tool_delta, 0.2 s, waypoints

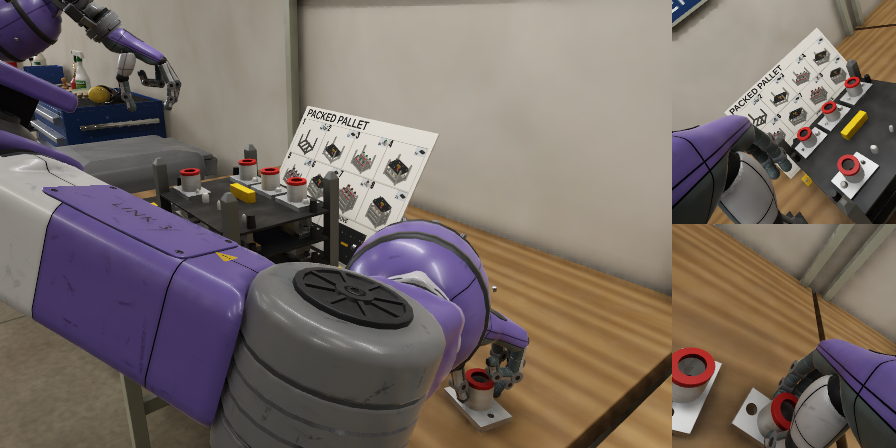R 178 419 529, 0 100 0, 91 0 41, 27, tips 15 25 124, 24 67 125, 6 67 125, -10 41 64. L -354 144 1012, 0 100 0, -93 0 -37, 50, tips 15 -14 124, 23 -79 126, 6 -79 125, -10 -41 66. Base. Camera 451, 0 36 93, 100 0 0

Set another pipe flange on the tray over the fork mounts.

R501500481501500499485t502528491i498485495m499487495r500500497 L500500500500500500499t500499500i500501500m500501500r500500500 B500500500
